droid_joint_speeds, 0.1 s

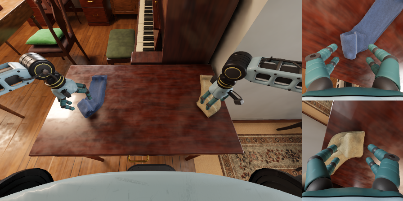R joints 102 65 -117 116 81 -75 -67, 428 -285 213, 5 -9 -99, -49 87 -10, 70, tips 18 -43 131, 19 43 131, -19 43 131, -19 -43 131. L joints 89 78 -102 112 -94 72 -18, 430 333 213, 6 -8 -99, 60 -80 10, 70, tips 19 43 131, 19 -43 131, -19 -43 131, -19 43 131. Torso joints 691. Base. Head 0 58. Camera 122 0 705, 53 0 -85, 0 -100 0

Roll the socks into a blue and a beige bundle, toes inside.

[-0.03, -0.38, -0.11, 0.34, -0.62, -0.40, 0.84, 0.37, 0.000, 0.000, 0.000, 0.000, 0.000, 0.000, 0.000, 0.000, 0.000, 0.000, 0.000, 0.000, -0.12, 0.62, 0.00, 0.13, 0.42, -0.67, -0.67, 0.37, 0.000, 0.000, 0.000, 0.000, 0.000, 0.000, 0.000, 0.000, 0.000, 0.000, 0.000, 0.000, -0.001, 0.000, 0.000, 0.00, 0.00, 0.00]
